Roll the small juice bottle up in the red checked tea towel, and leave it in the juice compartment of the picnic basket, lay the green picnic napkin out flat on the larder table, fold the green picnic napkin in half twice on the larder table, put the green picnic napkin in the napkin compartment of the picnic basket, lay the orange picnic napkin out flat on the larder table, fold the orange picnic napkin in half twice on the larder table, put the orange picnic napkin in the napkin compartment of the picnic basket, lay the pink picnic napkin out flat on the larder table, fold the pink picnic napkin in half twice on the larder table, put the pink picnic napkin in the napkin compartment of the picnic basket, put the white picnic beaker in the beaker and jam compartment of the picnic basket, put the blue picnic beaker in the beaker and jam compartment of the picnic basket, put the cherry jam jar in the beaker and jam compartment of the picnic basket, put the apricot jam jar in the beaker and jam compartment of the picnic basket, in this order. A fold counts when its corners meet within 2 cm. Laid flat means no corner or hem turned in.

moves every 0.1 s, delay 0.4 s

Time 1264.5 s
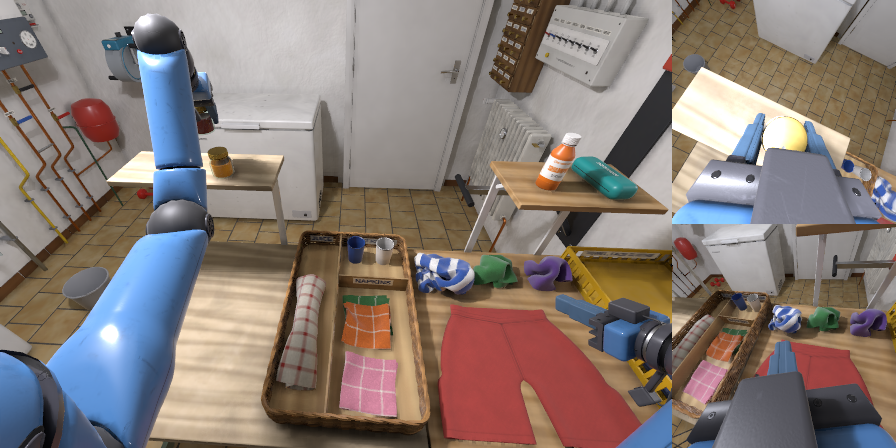C540 R607618334475550583596500529000e582649253 L421568433487581558598500521053e435580346 E513541

L542507498500505500500
L540508497500505500500
L541508497500505500500
L543508497500505500500
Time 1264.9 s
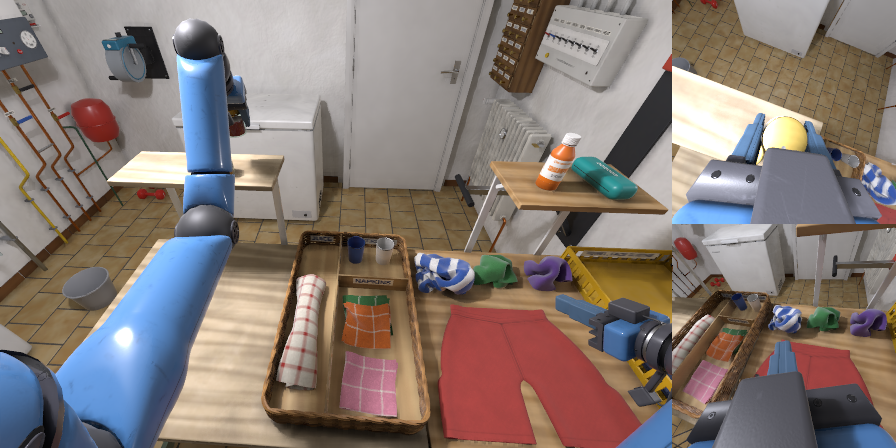C540 R607618334475550583596500529000e582650254 L441570432493581559599500511053e446583346 E513541

L544509497500506500500
L544510497500506500500
L541512496500505500500
L537515495500504499500
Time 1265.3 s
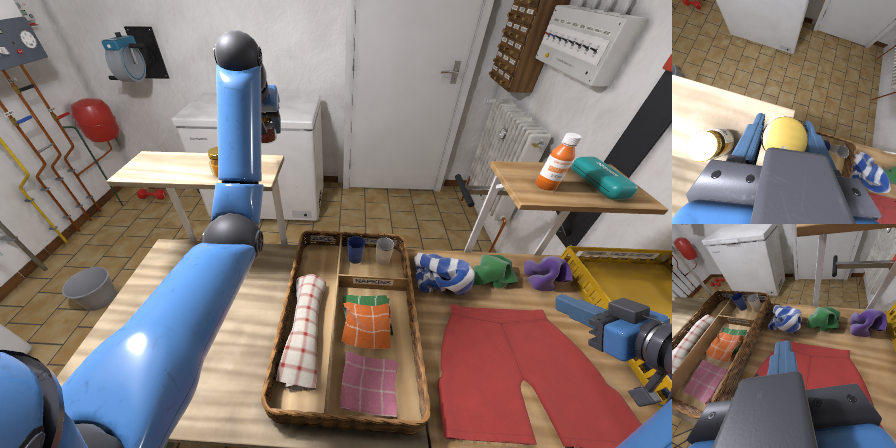C540 R607618334475550583596500529000e582650254 L460574431497581559600500504053e456587345 E513541

L531518494500503499500
L526521492500503500500
L523524491
L522528491500501500500
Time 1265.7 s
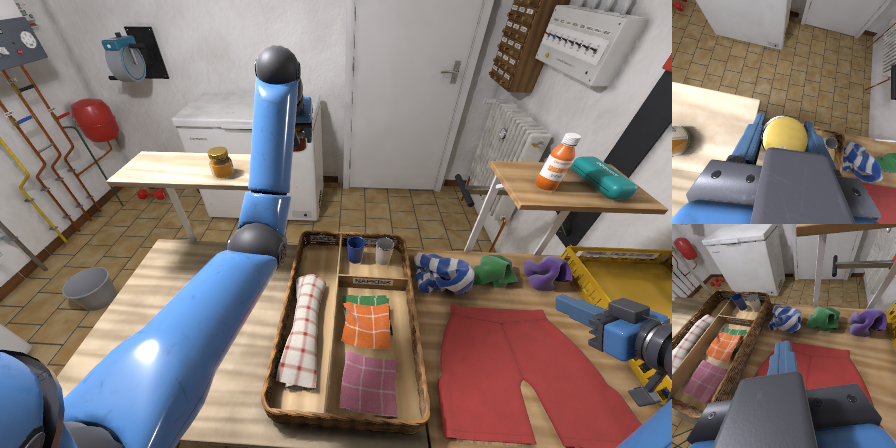C540 R607618334475550583596500529000e581650254 L480580430503581559600500495053e468592342 E513541

L524530490
L525530489500501500500
L523529489500502500500
L521529488
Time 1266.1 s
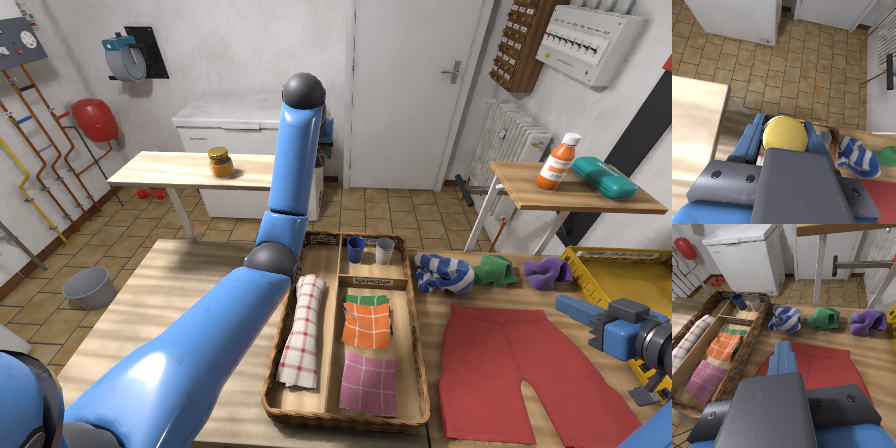C540 R607618334475550583596500529000e582650254 L490590427504581559600500492053e472599339 E513541

L521529489500501500500
L522530490500501500500
L521529490500501500500
L518529490500501500500
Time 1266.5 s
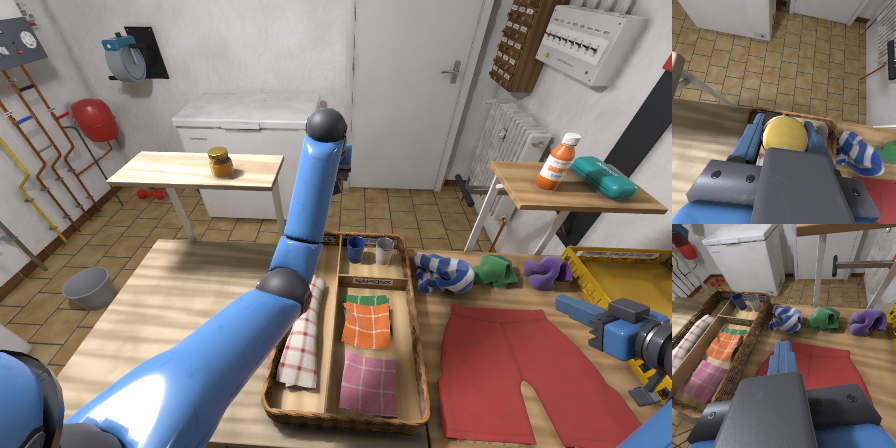C540 R607618334475550583596500529000e581650254 L502605421506581559600500490053e477611331 E513541

L514529491
L510528492
L508527493
L506527494
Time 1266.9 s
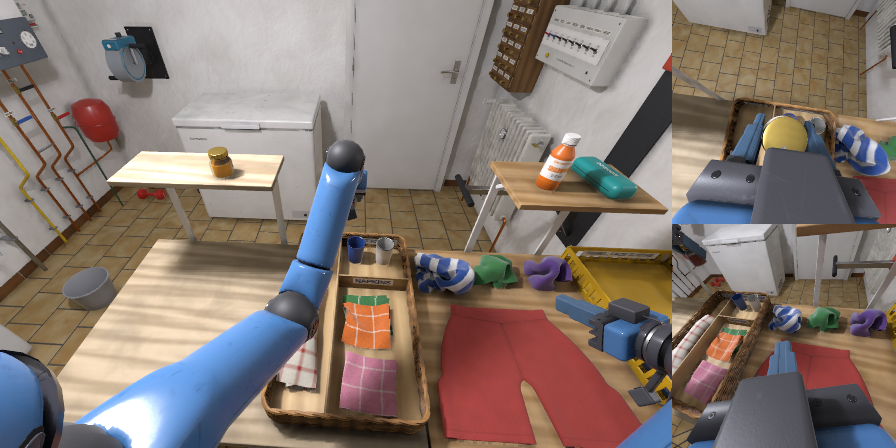C540 R607618334475550583596500529000e582650254 L510617418506581559599500489053e480617326 E513541

L504527494
L504528494
L505528494
L505528493
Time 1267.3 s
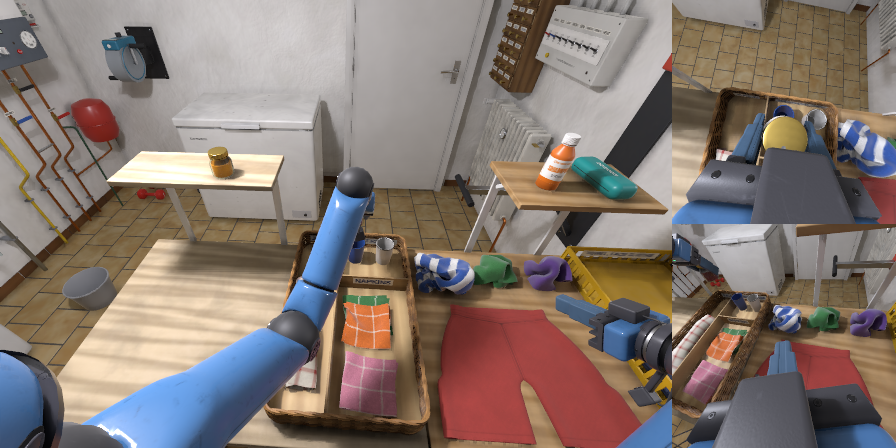C540 R607618334475550583596500529000e582650254 L515630414507581559599500489053e481624320 E513541

L504527493
L504524494
L503519496
L502514497
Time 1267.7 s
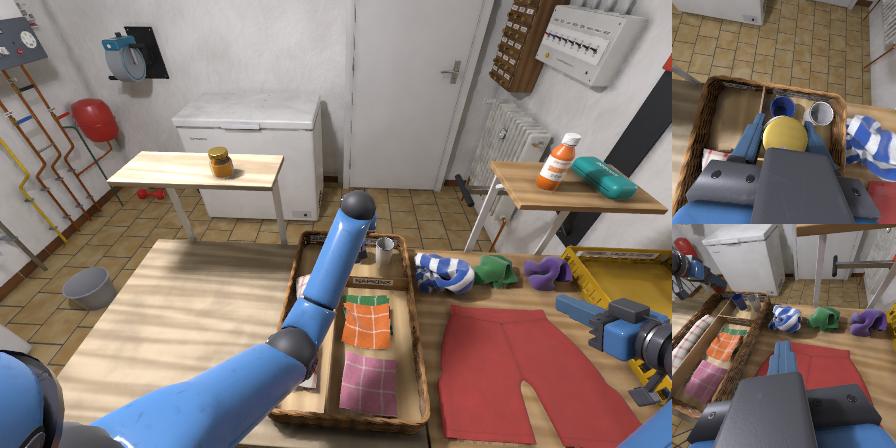C540 R607618334475550583596500529000e582650254 L517645412507581559599500489053e479631313 E513541

L502507498
L501502499
hold
hold
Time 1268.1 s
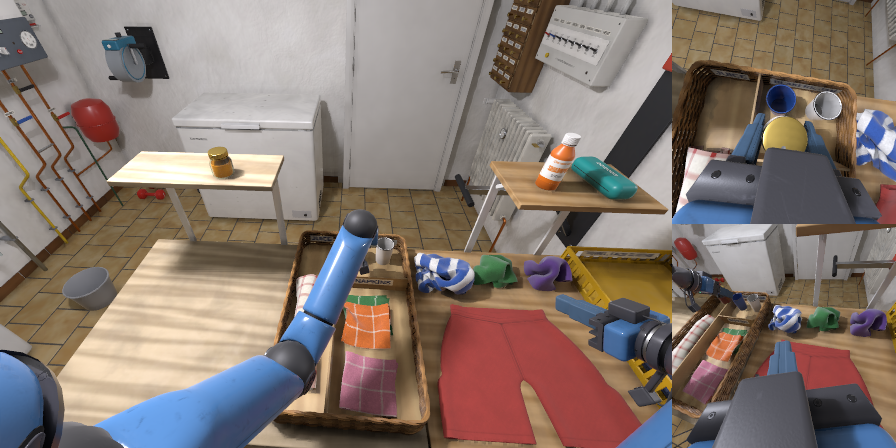C540 R607618334475550583596500529000e582650254 L518654410507581558599500489053e478634310 E513541

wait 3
L500501499
L500505499
L500508499
L500512500
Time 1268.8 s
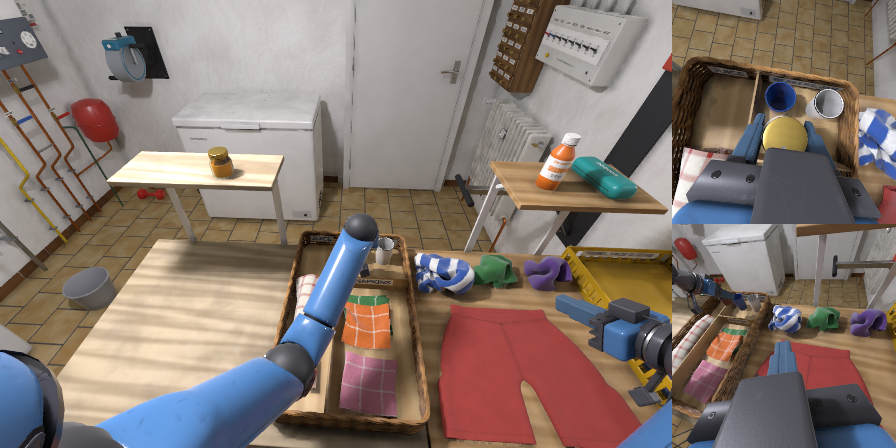C540 R607618334475550583596500529000e582650254 L518655410507581559599500489053e478634309 E513541

L500516501
L500518500
L500519499
L500519499
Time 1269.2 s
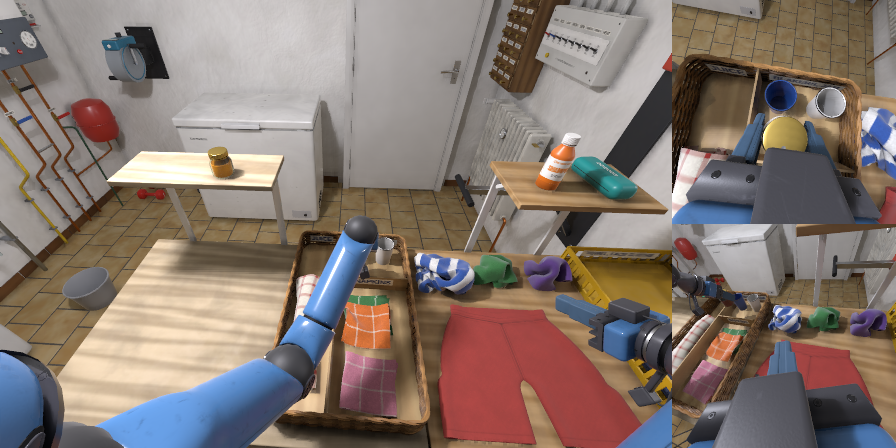C540 R607618334475550583596500529000e582650254 L518658410507581559599500489053e478635309 E513541

L500519499
L500518499
L500516498
L500513499
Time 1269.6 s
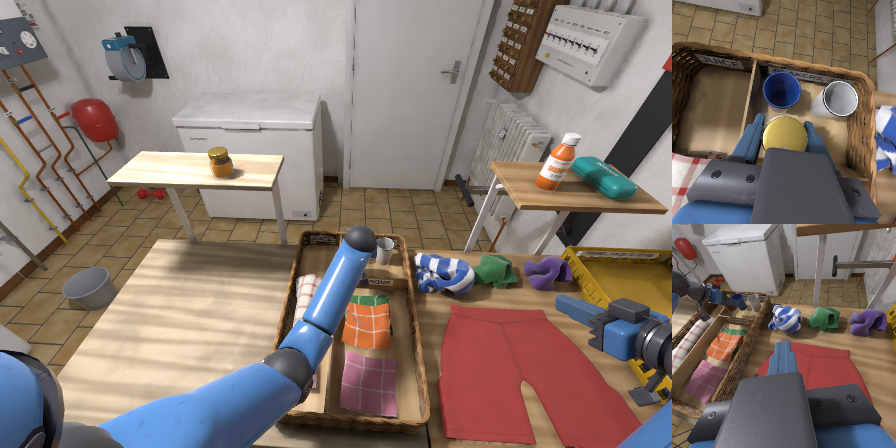C540 R607618334475550583596500529000e582650254 L519667410507581558599500489053e477636307 E513541

L500510499
L500505500
L499502500
hold
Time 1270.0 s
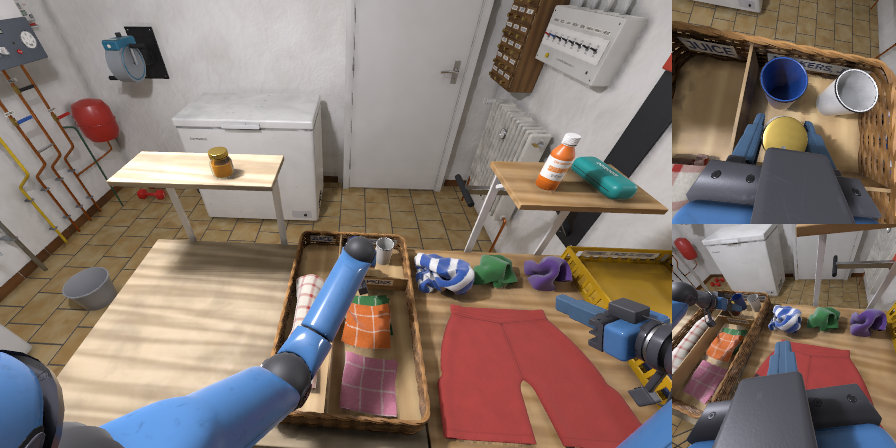C540 R607618334475550583596500529000e582650254 L519674410507581559599500489053e477637306 E513541

hold
hold
L500499499
L501501499
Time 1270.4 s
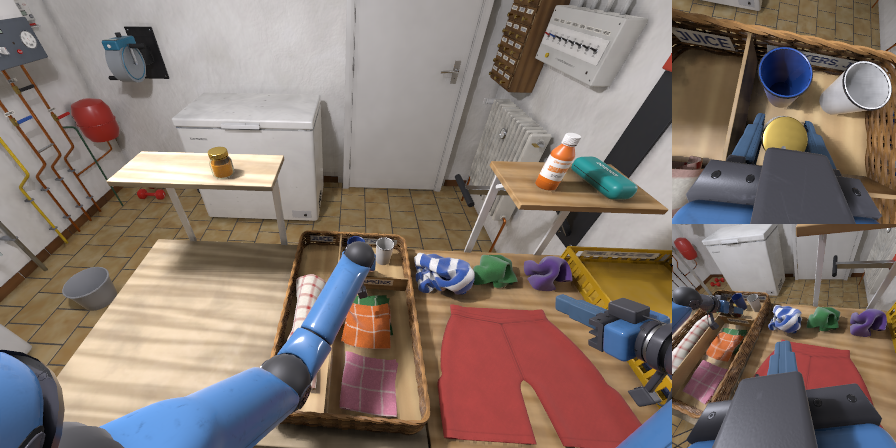C540 R607618334475550583596500529000e582650254 L518678410507581559599500489053e476638306 E513541

L501502499
L500503500
L499503499
L500502499
L500502499
L500502500
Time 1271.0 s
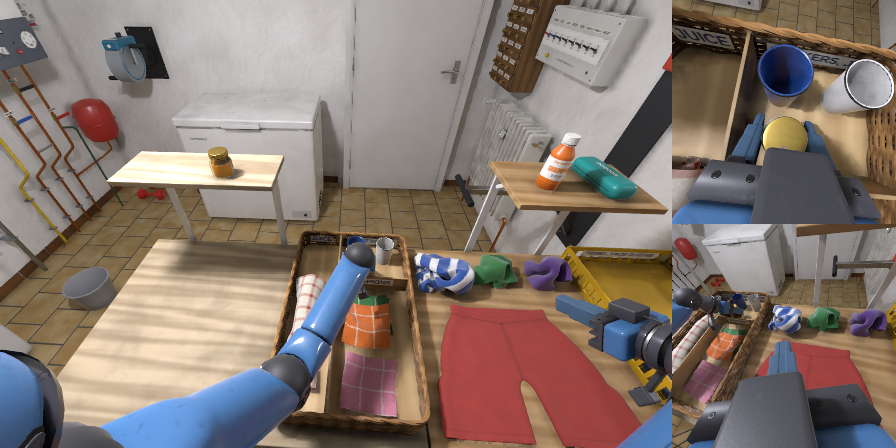C540 R607618334475550583596500529000e582650254 L519678410507581559599500489053e476638305 E513541

L500499500
hold
L500499500
hold
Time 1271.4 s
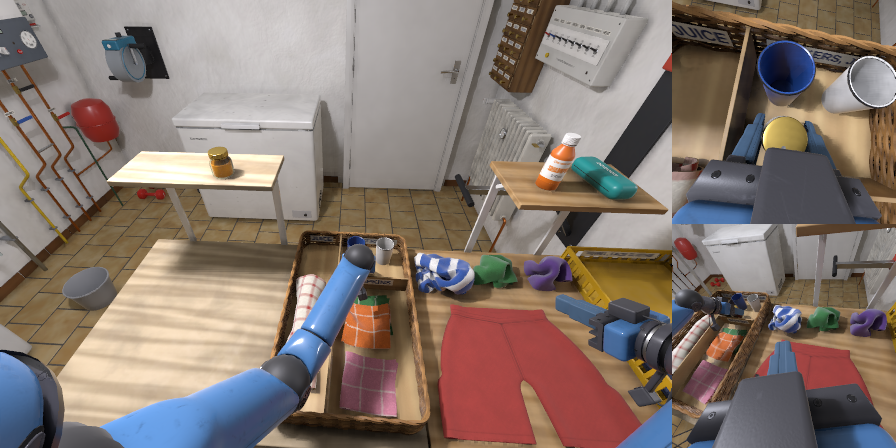C540 R607618334475550583596500529000e582650254 L519680410507581559599500489053e476638305 E513541

hold
hold
L499499500500500500514
L499500500500500500510
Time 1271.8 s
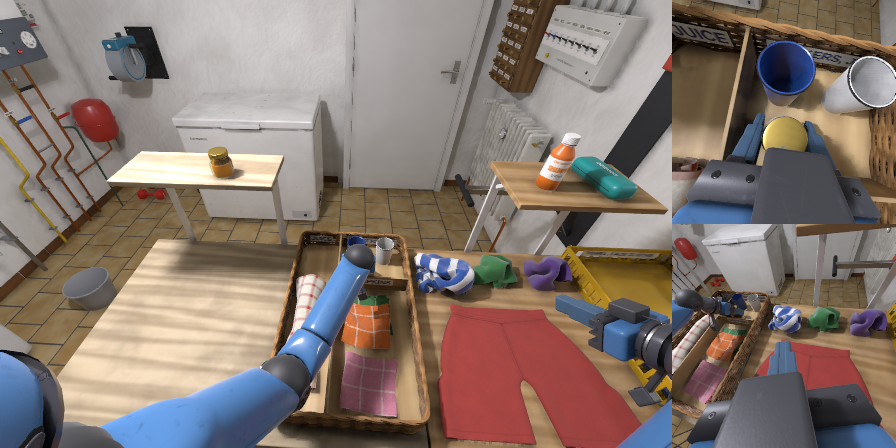C540 R607618334475550583596500529000e582650254 L519680410507581559599500489053e476638305 E513541

hold
hold
hold
hold
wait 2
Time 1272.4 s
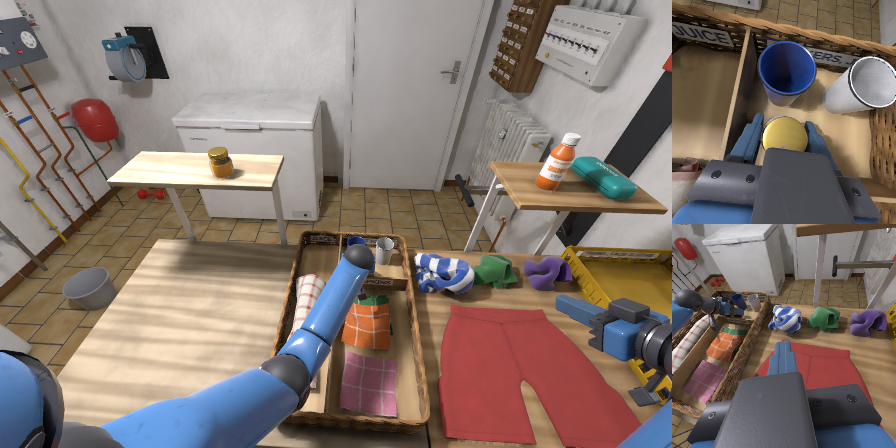C540 R607618334475550583596500529000e582650254 L518680410507581559599500489063e476638305 E513541

L500499499
L501498499
L501496499
L500493498
L500489496
L500486495
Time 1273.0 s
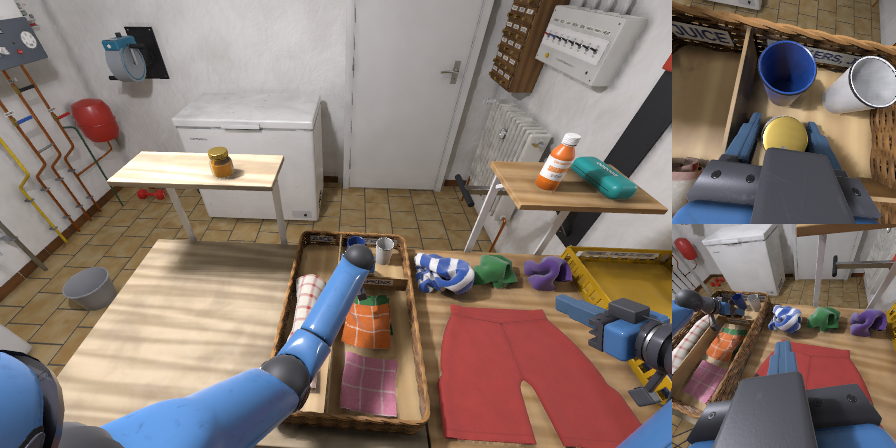C540 R607618334475550583596500529000e582650254 L518680410507581559599500489063e476638305 E513541

L499485495
L500484495
L500483495
L500483495
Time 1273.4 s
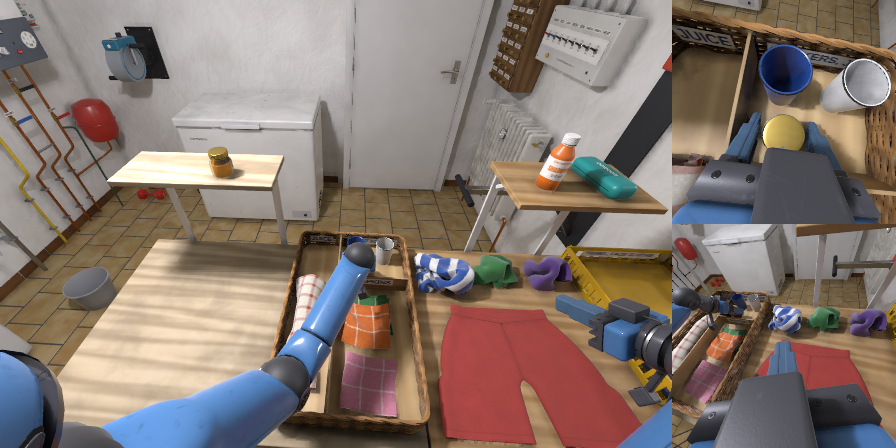C540 R607618334475550583596500529000e582650254 L519676408507581559599500489063e476638304 E513541

L499481496
L498479497501500500500
L496476497503501500500
L494476497503501500500
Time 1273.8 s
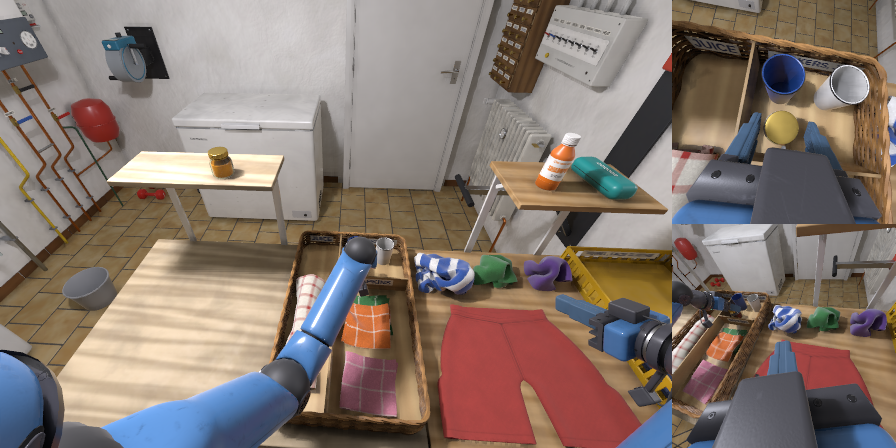C540 R607618334475550583596500529000e582650254 L519670406507581559599500489063e476639304 E513541

L495484498502500499500
hold
hold
hold
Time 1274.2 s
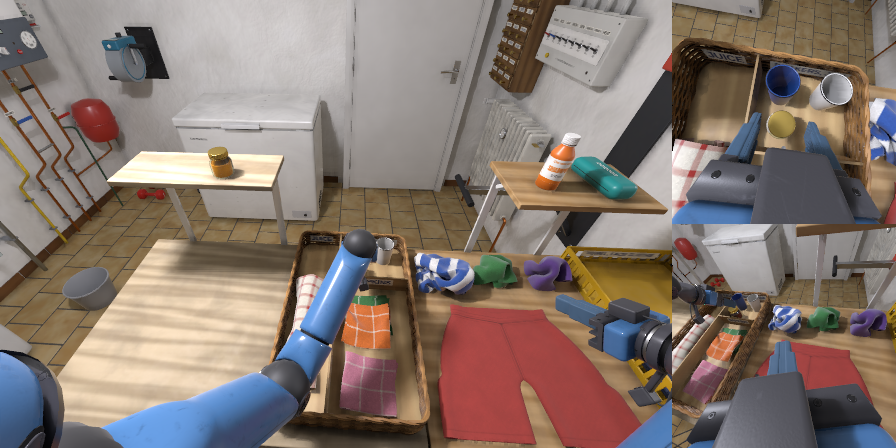C540 R607618334475550583596500529000e582650254 L518660405507579560599500488063e476639303 E513541

L495485500502500500513
L490470500505500500500
L488465500505501500500
L488465499505501500500
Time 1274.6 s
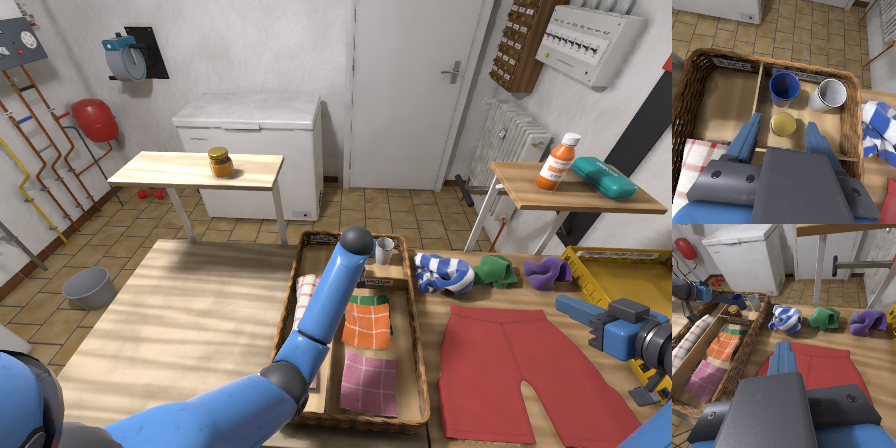C540 R607618334475550583596500529000e582650254 L517656404508578562599499488063e475640303 E513541

L486466498506500499500
L483468497505499499500
L479466497505499500500
L476464496506499500500
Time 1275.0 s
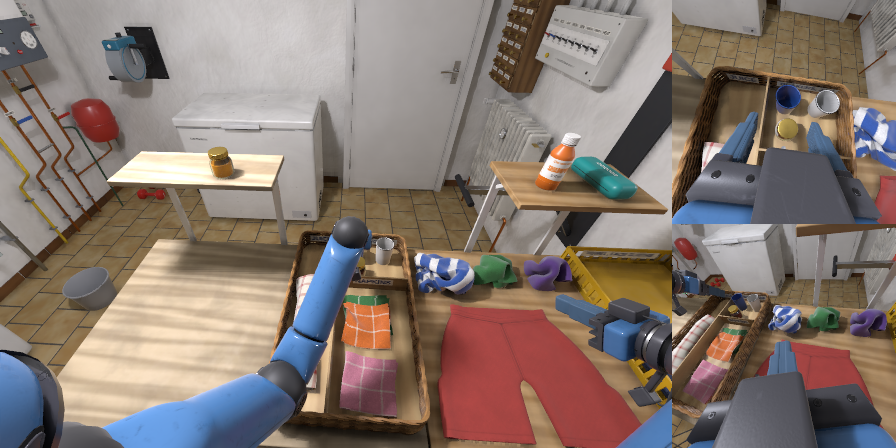C540 R607618334475550583596500529000e582650254 L512644404509574566599500487076e475640303 E513541

L474464497507498499500
L475464497506498499500
L475465497506498500500
L477466497506498500500
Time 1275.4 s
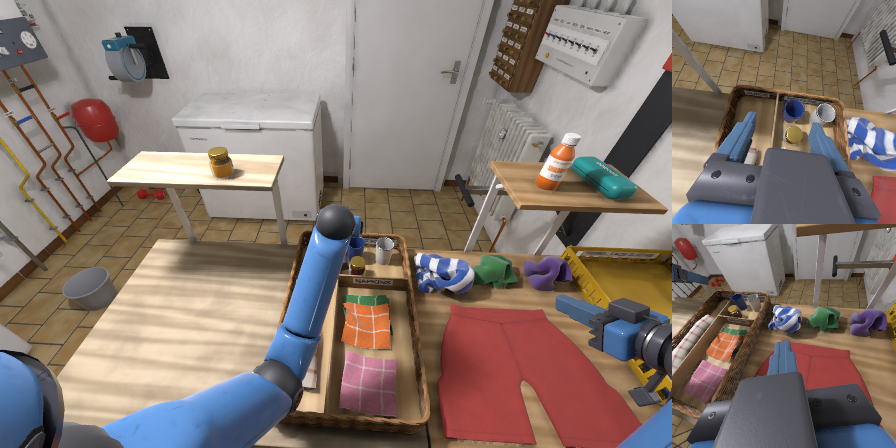C540 R607618334475550583596500529000e581650254 L504629403509568573599500488076e473640304 E513541

L477464497506498500500
L476463497506499500500
L473464497506499499500
L472465497505498499500
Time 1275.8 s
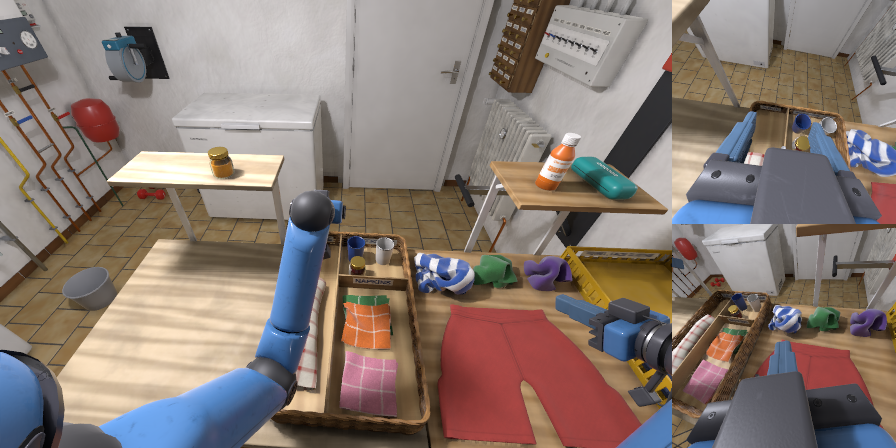C540 R607618334475550583596500529000e582650254 L492611401507560580600500491076e469638308 E513541

L472469498503497500500
L472474500502497500500
L470478503501497500500
L468479505499497500500
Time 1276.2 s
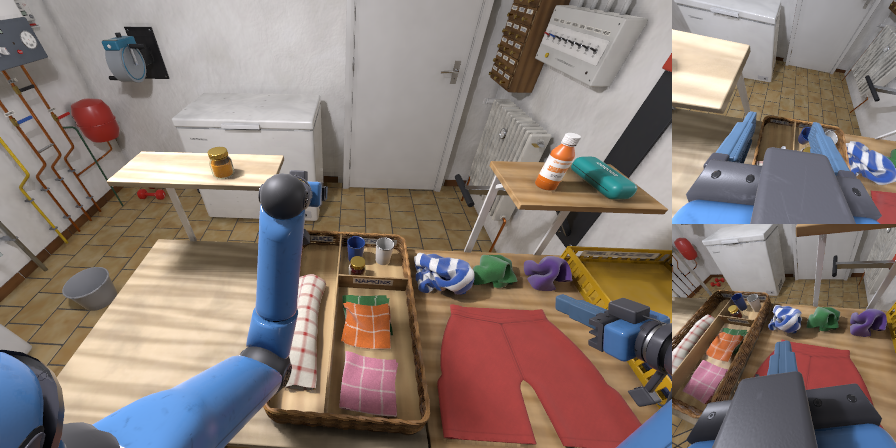C540 R607618334475550583596500529000e582650254 L481597400507553584600500492076e467636312 E513541

L466479506499496500500
L465479505499496500500
L466480504498496500500
L468482504498496500500
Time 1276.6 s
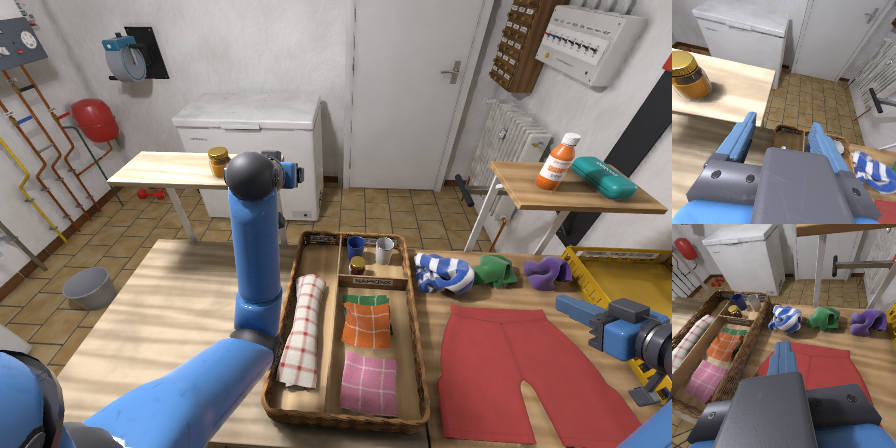C540 R607618334475550583596500529000e581650254 L467584401502551586600500497076e460629322 E513541

L469485505498497500500
L471488506498497500500
L474493506498497500500
L478498506498498500500
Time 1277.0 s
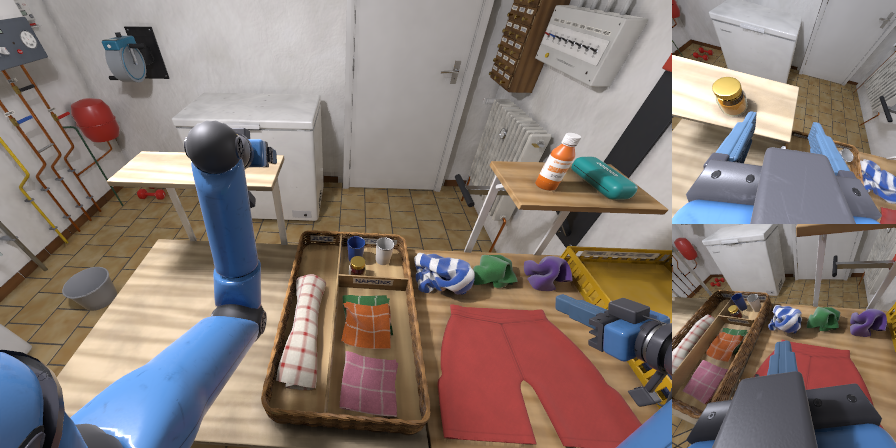C540 R607618334475550583596500529000e582650254 L452576403497554584600500503076e453621329 E513541

L480500507498498500500
L480502507497498500500
L480503507497498500500
L481503506497498500500
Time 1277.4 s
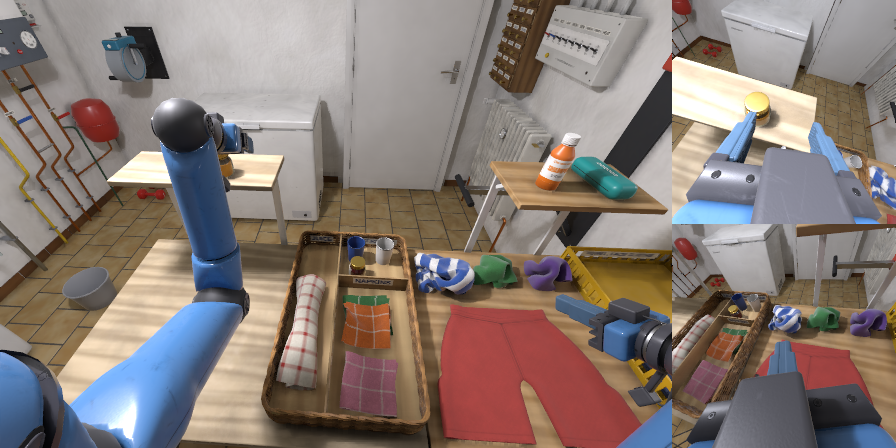C540 R607618334475550583596500529000e582650254 L441573406495556583600500507076e447616333 E513541

L485502505
L491501503499499500500
L495501501499499500500
L498500500
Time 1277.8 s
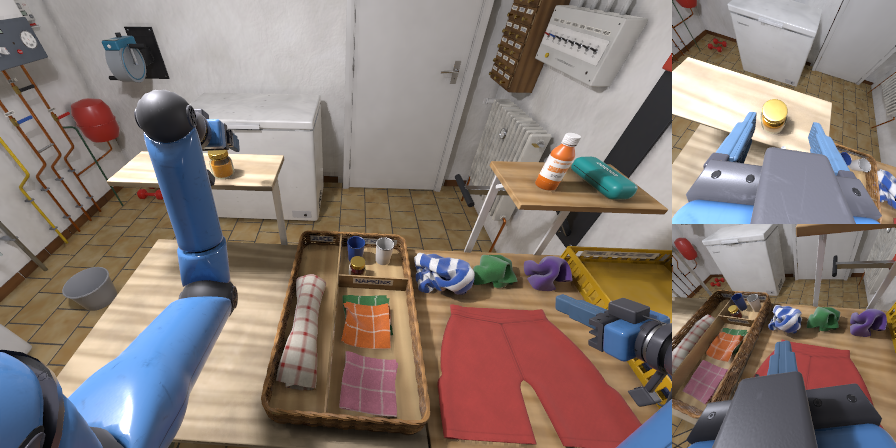C540 R607618334475550583596500529000e582650254 L431574410492560579599500510076e440613334 E513541

L499500500
hold
L500500500
hold
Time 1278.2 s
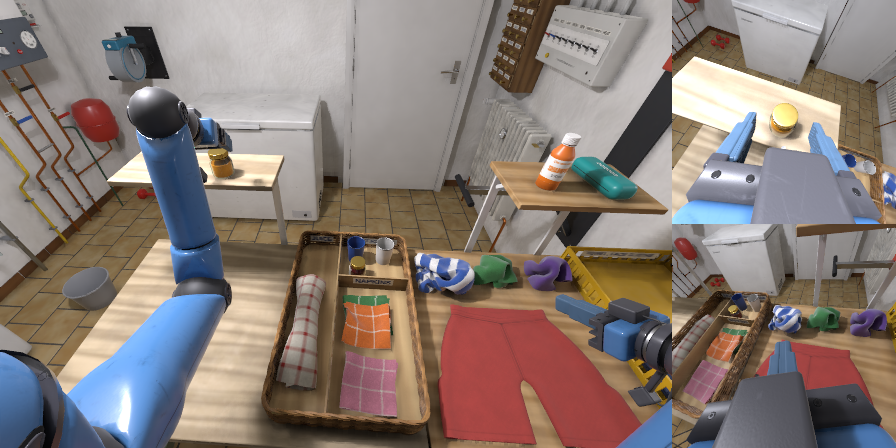C540 R607618334475550583596500529000e582650254 L429575410491561578599500511076e439613334 E513541

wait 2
L500500501499500500500
L500503502498500499500
L500506504497500499500
L500509506495500499500
L500511507493500499500
L499513508493500499500
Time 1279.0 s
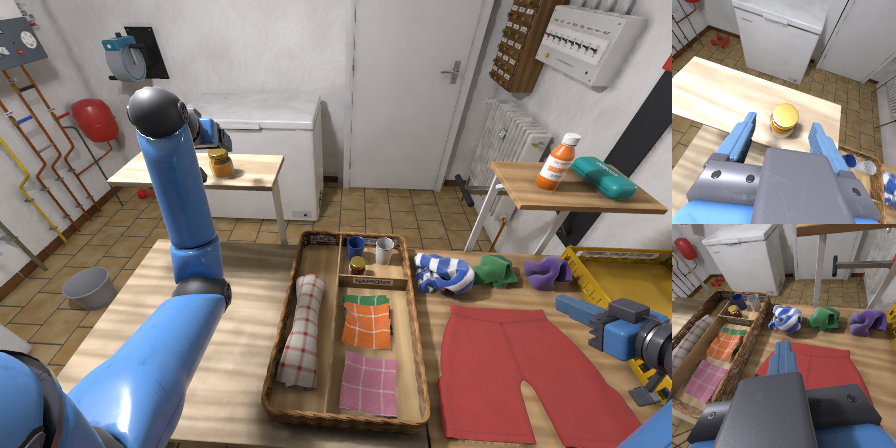C540 R607618334475550583596500529000e582650254 L429575411491562578599500511076e438612335 E513541

L499514509493500499500
L499513508493500499500
L500513507494500500500
L500512507495500500500
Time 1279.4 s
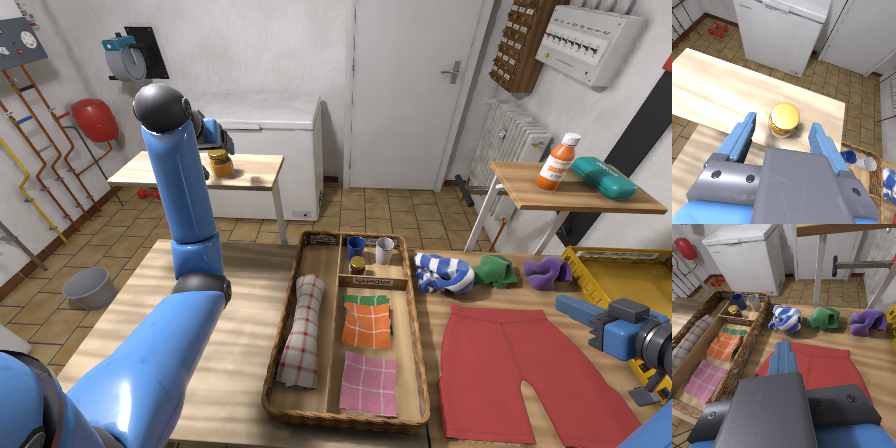C540 R607618334475550583596500529000e582650254 L429579413492568573599500511076e439611335 E513541

L500511508496500499500
L499510507496500499500
L499510506496500500500
L499507505
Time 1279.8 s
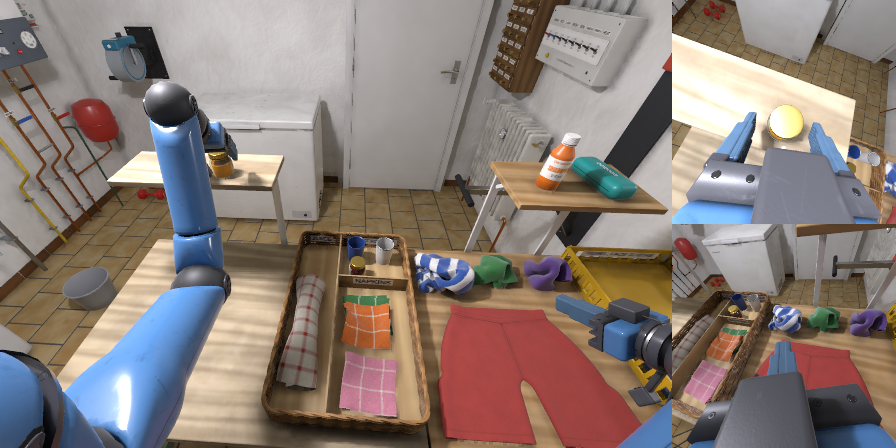C540 R607618334475550583596500529000e582650254 L428586418493576565599500511076e439608337 E513541

L500505503499500500500
L500503501499500500500
hold
L499499500
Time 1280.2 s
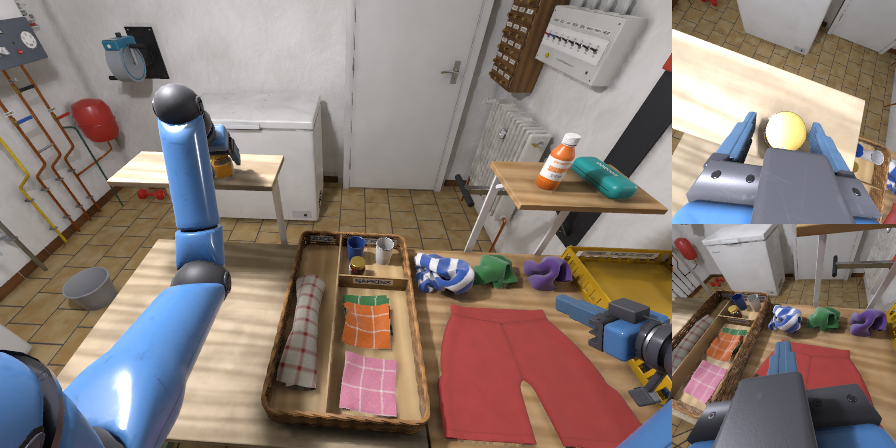C540 R607618334475550583596500529000e582650254 L428590421493579561599500511076e439607337 E513541

hold
hold
L500500500
L500500500500500500496
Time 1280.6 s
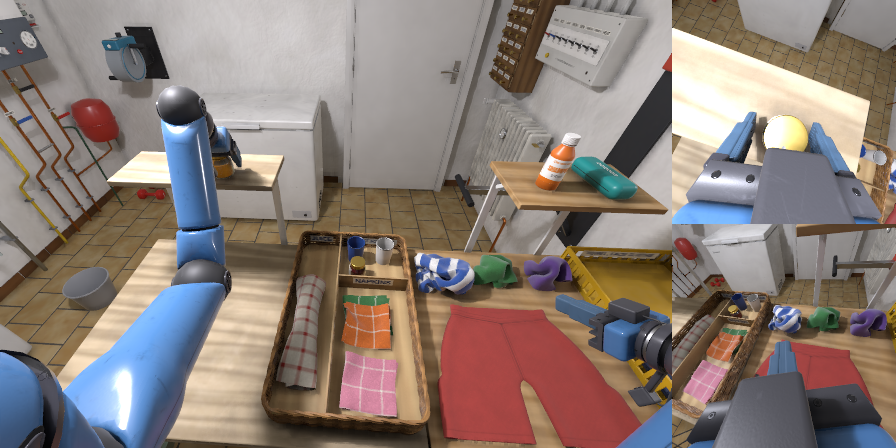C540 R607618334475550583596500529000e582650254 L428592422493580559599500511076e439607337 E513541

L500500499
L499499498500500500496
hold
L500499499500500499496
hold
L500500500500500500496
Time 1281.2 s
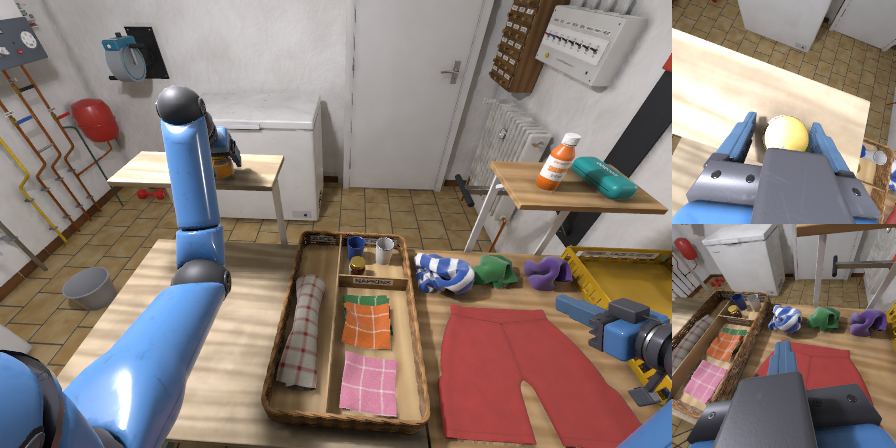C540 R607618334475550583596500529000e582650254 L428591421493580559599500511074e439607337 E513541

L500500500
L500500500500500500496
hold
L500499499500500500496
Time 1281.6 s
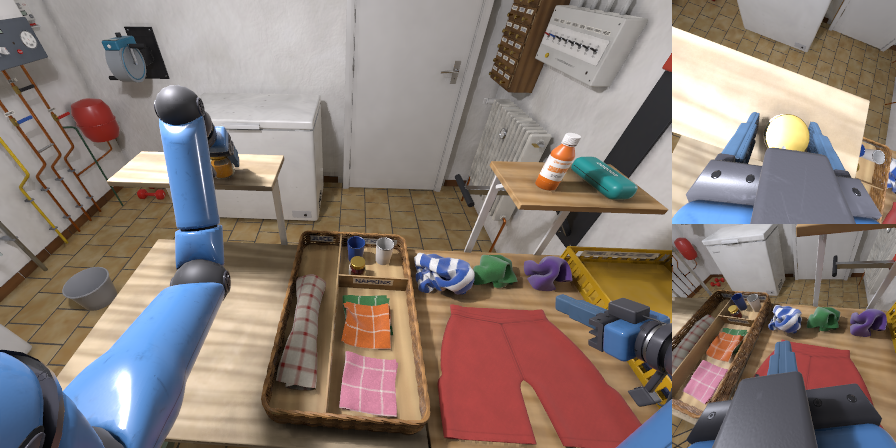C540 R607618334475550583596500529000e582650254 L428591421494580559599499511064e439607337 E513541

hold
L499500500500500500496
hold
L500500500500500500496
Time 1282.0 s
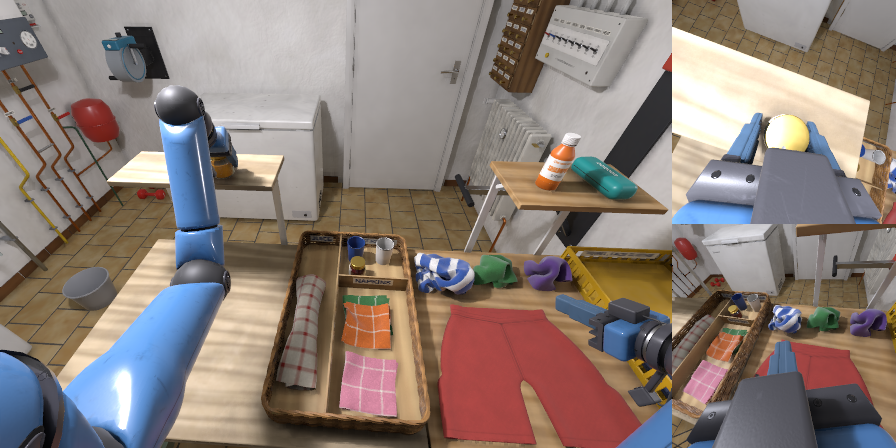C540 R607618334475550583596500529000e582650254 L428591421494580559599499511056e439607337 E513541

L500500502
L500499504500500500496
L501496504
L501492503
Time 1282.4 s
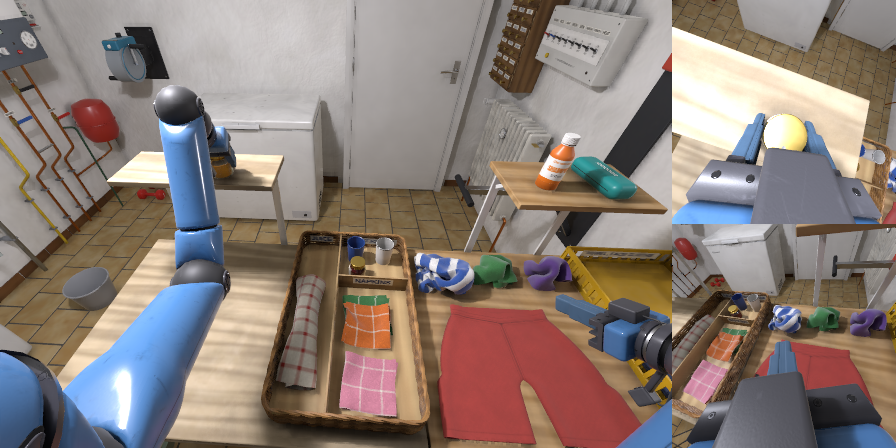C540 R607618334475550583596500529000e581650254 L428591421494580559599500511053e438607337 E513541

L502487502
L503484501
L502489500500500500505
L501496499
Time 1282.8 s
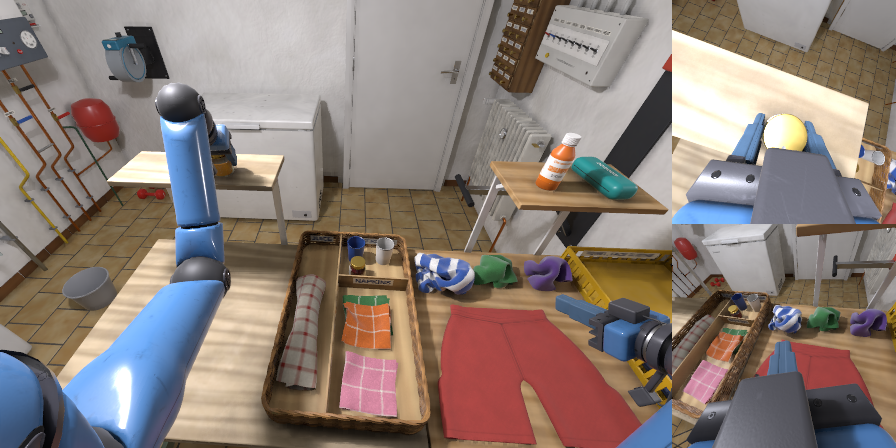C541 R607618334475550583596500529000e582650253 L428590423494580559599500511053e439605338 E513541

hold
hold
hold
hold
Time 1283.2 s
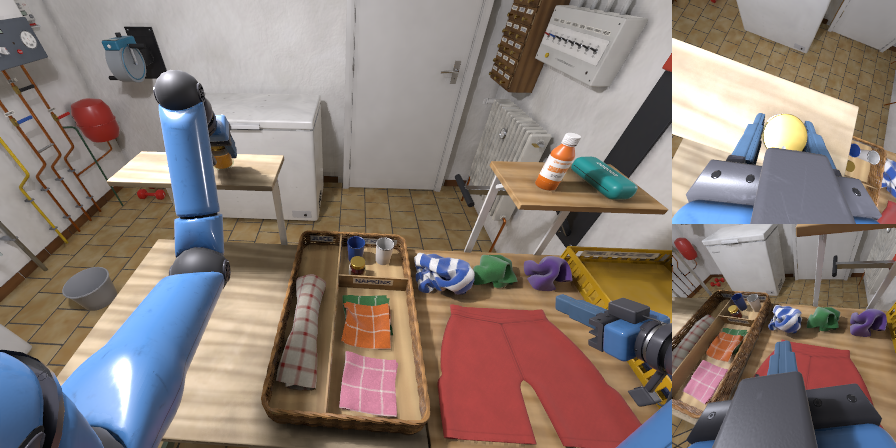C540 R607618334475550583596500529000e582650254 L429586423494580559599500511053e439602340 E513541

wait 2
L507495503
L516491506500501500500
L526490507500502501500
L532492507500503500500
L537493507501503500500
L538495507501503500500
